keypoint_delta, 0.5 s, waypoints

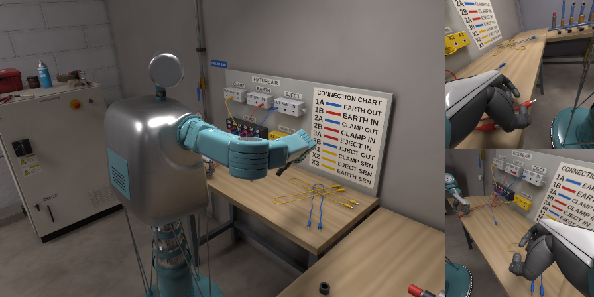R 175 560 1004, -39 90 18, 43 0 90, 8, tips 17 30 106, 18 63 108, 7 44 74. L -141 772 1378, -9 89 -45, -98 0 20, 11, tips 18 -28 107, 18 -66 108, 6 -43 74. Base. Camera 790, -2 41 91, 100 6 0

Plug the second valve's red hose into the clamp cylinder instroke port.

R501500500497500497501500505t500500500i500500500m500500500 L499522494498500500506500500t500500500i500500500m500500500 B500500500
